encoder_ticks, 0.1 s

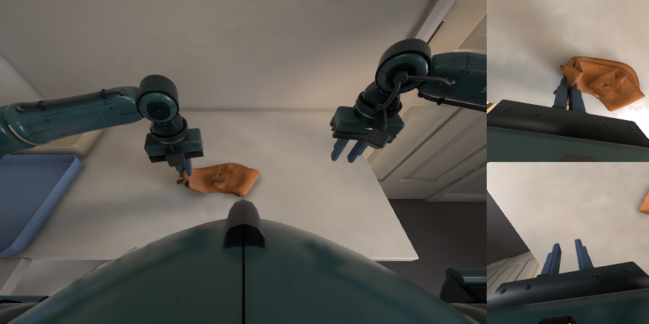R joints 100 60 -98 120 -86 88 -112, 391 -240 914, 0 0 -100, 14 99 0, 28. L joints 78 43 -83 119 82 -95 86, 381 150 864, 0 3 -100, 19 -98 -3, 5. Torso joints 328. Base. Head 0 52. Camera 105 0 1250, 62 0 -78, 0 -100 0
3185,2730,933,3410,1073,3050,768,28,2938,2541,1107,3401,2980,965,3024,5,328,0,0,2048,2048,2634

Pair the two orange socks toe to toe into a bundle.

3184,2730,933,3410,1073,3050,768,28,2951,2504,1109,3387,2993,943,3024,0,328,0,0,2048,2050,2633
